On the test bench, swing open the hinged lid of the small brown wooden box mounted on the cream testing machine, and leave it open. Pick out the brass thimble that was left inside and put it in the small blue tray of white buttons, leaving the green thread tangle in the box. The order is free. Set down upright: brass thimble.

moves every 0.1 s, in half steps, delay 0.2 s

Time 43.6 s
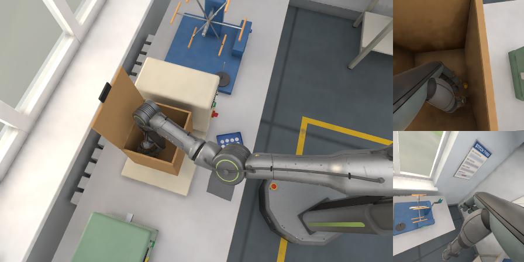C569 R606569444500600500454500589114t518487647i525624648m505625649r485625645l467623622e670580400 L446753320436572473426433497018t518462648i528426649m507427649r488452578l474454571e529688293

L495498490
L487502485500500502500
L485510483
L491516486
L498518492
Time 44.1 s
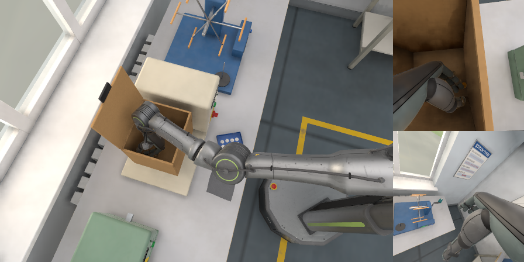C569 R606569444500600500454500589114t518487647i525624648m505625649r485625645l467623622e670580400 L445754318436572473426433497018t518462648i528426649m507427649r488452578l474454571e529688293

L504516496500502500500
L504510498
L506506498
L510500501
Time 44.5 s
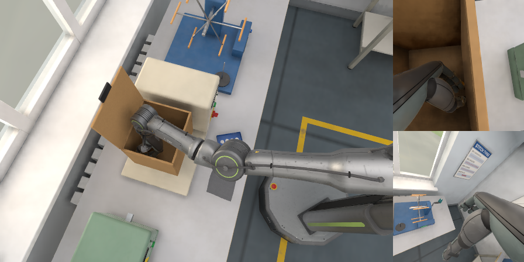C569 R606569444500600500454500589114t518487647i525624648m505625649r485625645l467623622e670580400 L443757317436572473426433497018t518462648i528426649m507427649r488452578l474454571e529687295

L514498505i501499500
L521496511
L525496515
L529496518
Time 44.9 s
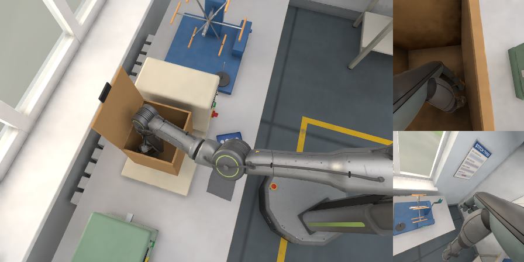C569 R606569444500600500454500589114t518487647i525624648m505625649r485625645l467623622e670580400 L444758318436572473426433497018t518462648i528428649m507427649r488452578l474454571e529687296

L531496520
L533494520
L533494520
L533494520
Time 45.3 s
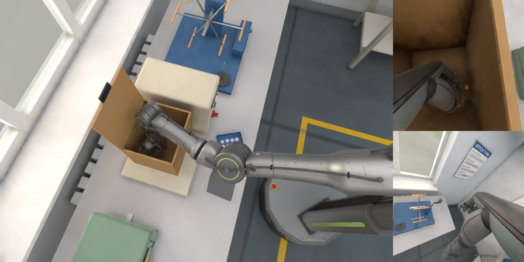C569 R606569444500600500454500589114t518487647i525624648m505625649r485625645l467623622e670580400 L448758321436572473426433497018t518462648i529426649m507427649r488452578l474454571e530690294

L531494520
L529494522
L529496522
L529496520
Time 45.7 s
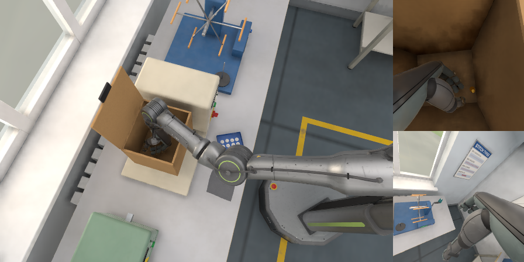C569 R606569444500600500454500589114t518487647i525624648m505625649r485625645l467623622e670580400 L452757325436572473426433497018t518462648i529426649m507427649r488452578l474454571e532693293

L529496520
L527496517
L523496513
L516494507
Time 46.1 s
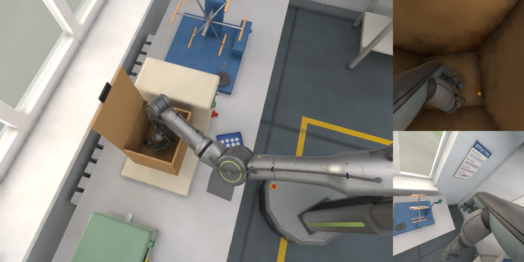C569 R606569444500600500454500589114t518487647i525624648m505625649r485625645l467623622e670580400 L456757328436572474426433497018t518462648i529426649m507427649r488452578l474454571e533695293

L510490503
L506484502
L504478500
hold
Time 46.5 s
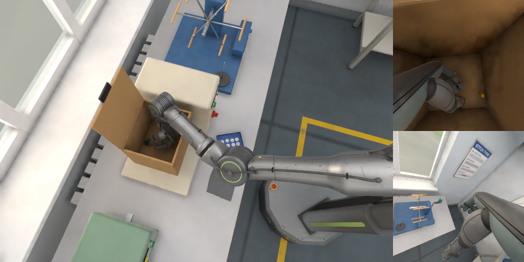C569 R606569444500600500454500589114t518487647i525624648m505625649r485625645l467623622e670580400 L458757330436572473426433497018t518462648i529426649m507427649r488452578l474454571e534697293

L504486498
hold
hold
hold
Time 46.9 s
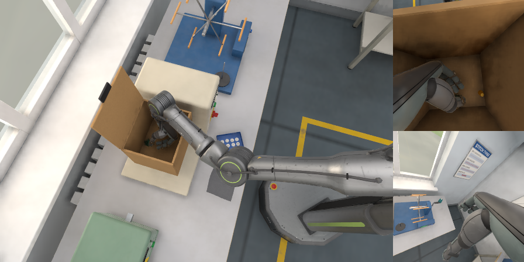C569 R606569444500600500454500589114t518487647i525624648m505625649r485625645l467623622e670580400 L458755330436572473426433497018t518462648i529426649m507427649r488452578l474454571e533696292

hold
hold
hold
L502496498
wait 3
L500492496504492500500t500498500i500502500m500502500
L496490492506484500500t500494500i500505500m500505500
L491490486512474501500i500505500m500505500
L487496481514468501500t500496499i499502499m500502499
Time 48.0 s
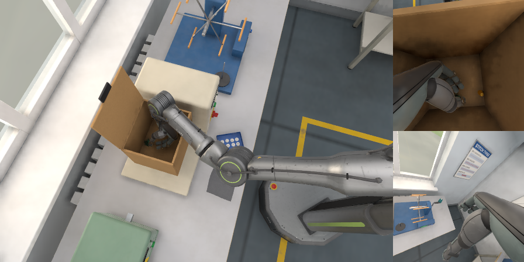C569 R606569444500600500454500589114t518487647i525624648m505625649r485625645l467623622e670580400 L458755330436572473426433497017t518462648i529427649m507427649r488452578l474454571e533696292

L485502477518462499500t501487496i498507498m500506497r500500498l501500498
L481504475520458499500t500497499i500501500m500501500r501500500l501500500
L481504475520456499500t501493498i500503499m500504499r500500498l500500498
L481504475520456499500t501490496i499505498m499505498r500500496l500500497
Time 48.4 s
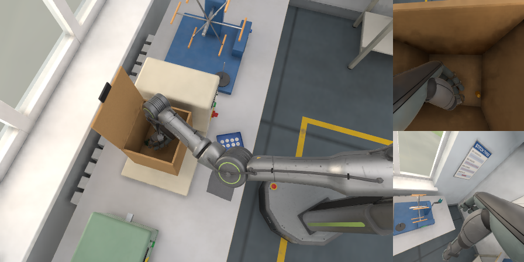C569 R606569444500600500454500589114t518487647i525624648m505625649r485625645l467623622e670580400 L455754327440574468428434481003t518453647i528433648m508433648r488452578l475454570e531693291

L483504477520458499500t499506502i500498501m500498501r499500501l500500501
L485502479518462501500t499509503
L487500481516468501500
L491500482512474501500r500500501
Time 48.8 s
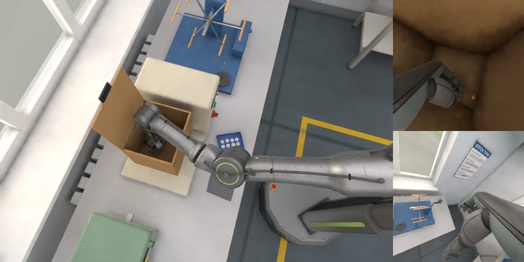C569 R606569444500600500454500589114t518487647i525624648m505625649r485625645l467623622e670580400 L452756323449578463434437458000t518448645i527435648m507436647r488452576l475454568e529689290

L493500484510480499500
L497498488508484500500
L500498492
hold
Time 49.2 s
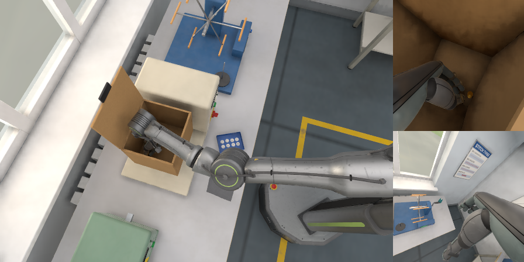C569 R606569444500600500454500589114t518487647i525624648m505625649r485625645l467623622e670580400 L450757321455581461442441443006t518456648i528432649m507432649r488452578l475454571e528687288

hold
hold
hold
hold
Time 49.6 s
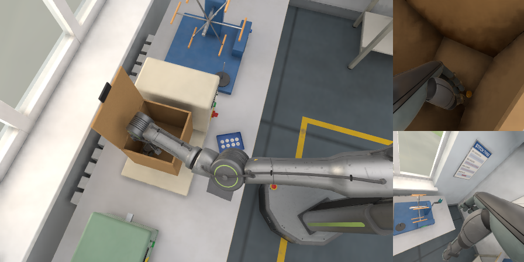C569 R606569444500600500454500589114t518487647i525624648m505625649r485625645l467623622e670580400 L449757320457582461445442440006t518456648i528432649m507432649r488452578l475454571e527686288

L506494498
hold
L508494498
hold
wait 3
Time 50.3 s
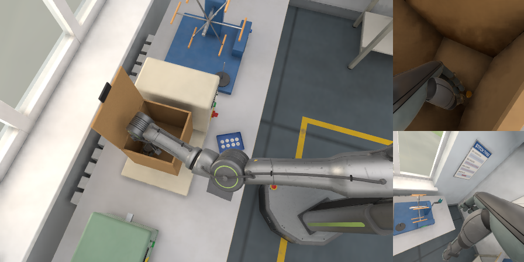C569 R606569444500600500454500589114t518487647i525624648m505625649r485625645l467623622e670580400 L450757320457582461445442440006t518456648i528432649m507432649r488452578l475454571e527686287

L503500488
L501504478
L501512474
L503518478
L505518488502500500500
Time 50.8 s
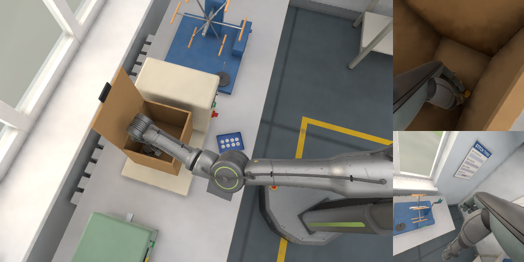C569 R606569445500600500454500589114t518487647i525624648m505625649r485625645l467623622e670580400 L449758318457582461445442440006t518456648i528432649m507432649r488452578l475454571e527686287

L506516494
hold
L506504498
L510500501
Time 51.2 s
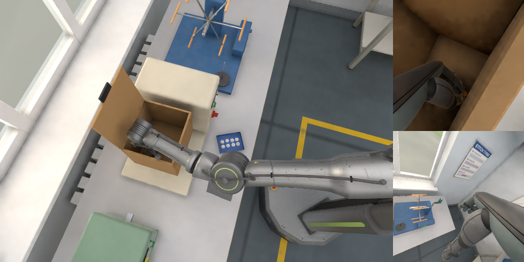C569 R606569444500600500454500589114t518487647i525624648m505625649r485625645l467623622e670580400 L449761316457582462445443439006t518456648i528432649m507432649r488452578l475454571e528687286

L516498505
L523498511
L527496519
L531496522
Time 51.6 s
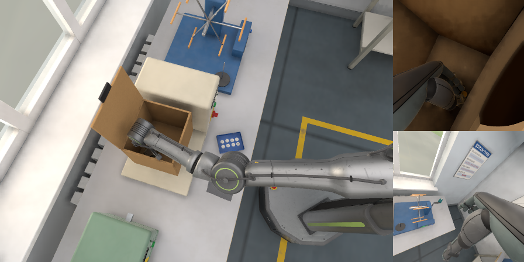C569 R606569444500600500454500589114t518487647i525624648m505625649r485625645l467623622e670580400 L450762317457582462445443439007t517457648i528432649m507432649r488452578l475454571e528688286

L533496524
L533496524t501498499
L533496524
L533496522
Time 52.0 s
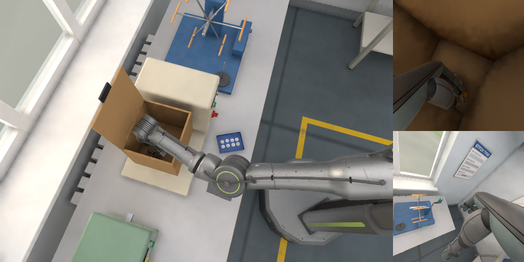C569 R606569444500600500454500589114t518487647i525624648m505625649r485625645l467623622e670580400 L454761321457582462445443439007t518457648i528432649m507432649r488452578l475454571e530691284

L533498522
L531496524
L529496524
L527496521
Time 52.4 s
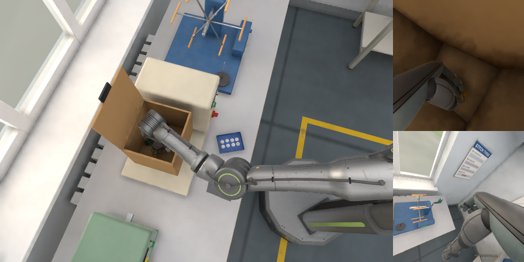C569 R606569444500600500454500589114t518487647i525624648m505625649r485625645l467623622e670580400 L458762324457582462445443439007t518456648i528432649m507432649r488452578l475454571e531693283

L523496517
L517494509t500498500
L510488503
L506482500
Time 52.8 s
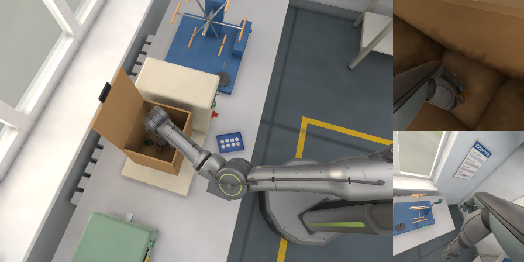C569 R606569444500600500454500589114t518487647i525624648m505625649r485625645l467623622e670580400 L462761328457582462445443439006t518456648i528432649m507432649r488452578l475454571e532695283

L504478498t500500501
L504480498t500501500
hold
Lt500501500
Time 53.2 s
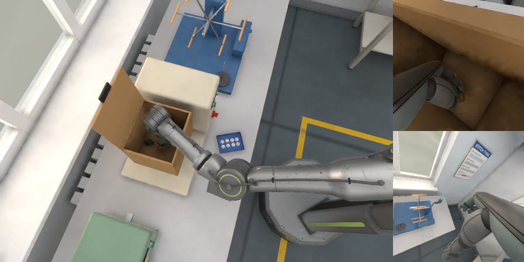C569 R606569444500600500454500589114t518487647i525624648m505625649r485625645l467623622e670580400 L462759328457582462445443439005t518455648i528432649m507432649r488452578l475454571e532695282

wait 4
L502496500
hold
hold
hold
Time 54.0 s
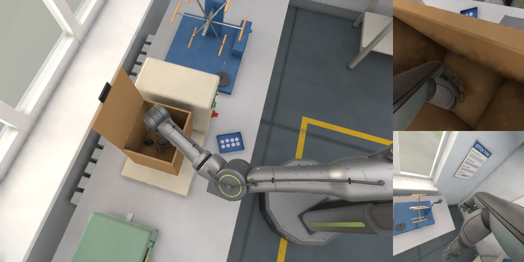C569 R606569444500600500454500589114t518487647i525624648m505625649r485625645l467623622e670580400 L462758328457582462445443439006t518456648i528432649m507432649r488452578l475454571e531695282

L500486498502496498500
L500476496506490496500t500502500i500499500m500498500
L496474494511480489500t500505500i500495500m500495500
L494482492517472483500t500508500i500492500m500492500
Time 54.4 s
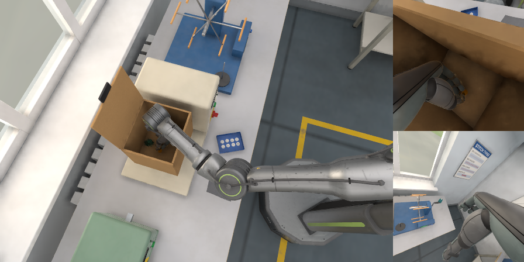C569 R606569444500600500454500589114t518487647i525624648m505625649r485625645l467623622e670580400 L462758328458582462445443439007t518456648i528432649m507432649r488452579l475454571e531695282

L491492490519468481500t500510500i500490500m500490500
L491496490519468481500
L493500490517470483500
L496500492515474485500
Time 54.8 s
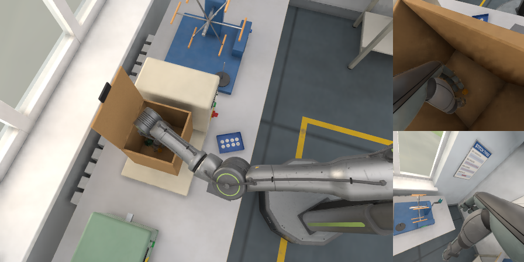C569 R606569444500600500454500589114t518487647i525624648m505625649r485625645l467623622e670580400 L461756328470588464450453427026t518466648i528422649m508422649r488452579l475454571e529690282

L498498494511480489500
L500498494510486491500
hold
hold
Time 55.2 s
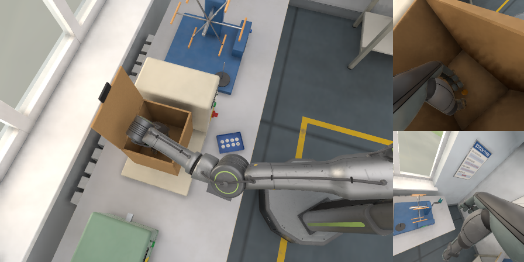C569 R606569444500600500454500589114t518487647i525624648m505625649r485625645l467623622e670580400 L460757327482593468457463417030t518468648i528421649m508420649r488452579l475454571e527687283

L504496498502498500500
hold
hold
hold
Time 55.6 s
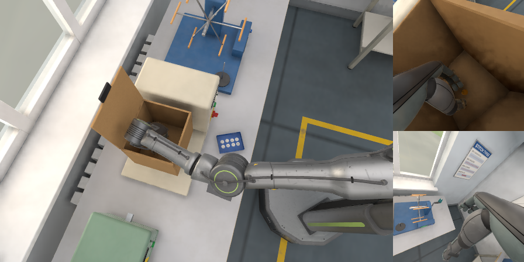C569 R606569444500600500454500589114t518487647i525624648m505625649r485625645l467623622e670580400 L460757327485594469459466416030t518468648i528421649m508420649r488452579l475454571e527686284

hold
hold
L508496498
hold
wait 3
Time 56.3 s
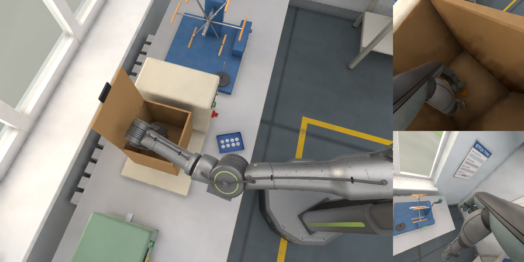C569 R606569444500600500454500589114t518487647i525624648m505625649r485625645l467623622e670580400 L460757327484594469459466416030t518468648i528421649m508420649r488452579l475454571e527686283

L506502498
L508510498500498498500
L510518497
L510520497
L510520497
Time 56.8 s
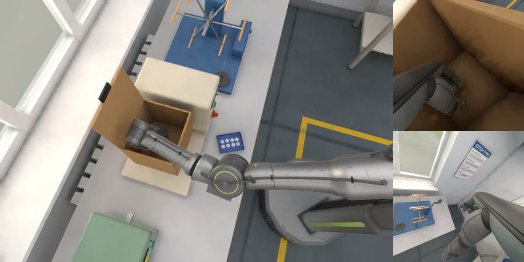C569 R606569444500600500454500589114t518487647i525624648m505625649r485625645l467623622e670580400 L461759326485594469459466415030t518468648i528421649m508420649r488452579l475454571e527686284

L508516500t500497500i500501500m500501500
L506510500i501500500
L506504500t500493499i500502500m500502500r500500499l500500499
Lt500499500i500502500m500502500r500499500l501500500
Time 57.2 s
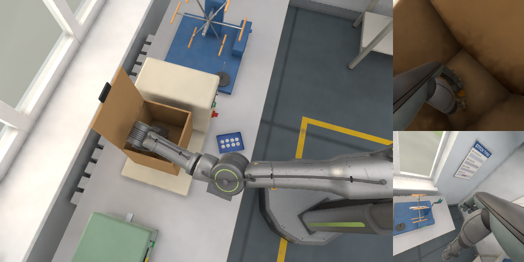C569 R606569444500600500454500589114t518487647i525624648m505625649r485625645l467623622e670580400 L461762326486594469459466415028t518467648i528421649m508421649r488452579l475454571e528687285

L506498498t500497500
Lt501494498i500503499m500503499r500500497l500499498
Lt501490498i500504499m500504499l501500497
L504498498t501492498i500504499m500504499r500500496l501500497
Lt500495499r500500497l501499497
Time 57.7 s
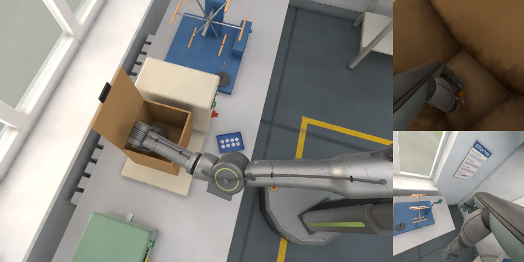C569 R606569444500600500454500589114t518487647i525624648m505625649r485625645l467623622e670580400 L461763327486594469459466415020t518461647i528424649m507423649r488452578l475453570e528687286

Lt500498499m500502499r500500497l501499497
L506496498r500499497l500500497
Li499502500m500503499r500499497l500500497
Lm500502500r500499497
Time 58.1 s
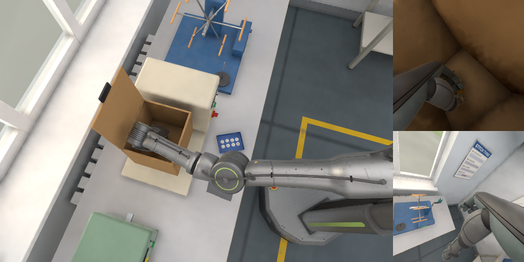C569 R606569444500600500454500589114t518487647i525624648m505625649r485625645l467623622e670580400 L461763327486594469459466415011t519455646i528427648m507426648r488452573l475452566e528687286

Lr500499497l500499498
Lt500497500i500501500r500499497l500499498
Lt499499500
Lt499498500r499499498l500499499
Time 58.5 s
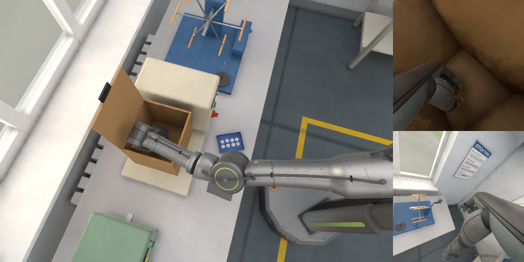C569 R606569444500600500454500589114t518487647i525624648m505625649r485625645l467623622e670580400 L461763327486594469459466415010t519455646i527428648m507427648r488451569l475452563e528687286

Lr499498499
Lt500497500m500502500
Lt500496499i500501500
Lm500503500
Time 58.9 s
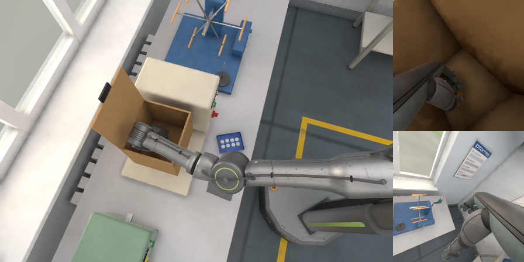C569 R606569444500600500454500589114t518487647i525624648m505625649r485625645l467623622e670580400 L461763327486594469459466415011t518456646i528428648m507427648r488450567l474451561e528687286

Lt501495498i500502499m500504498
Lt501495498
Lt500494498i500503499m500504498
hold
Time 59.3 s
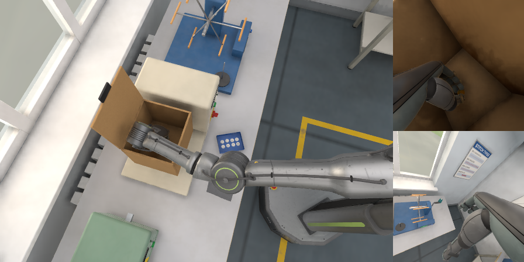C569 R606569444500600500454500589114t518487647i525624648m505625649r485625645l467623622e670580400 L461762327486594469459466415009t519455646i528428648m508427649r488449567l474451561e528687286

L506496498
L506494498
L506490496
L506488496
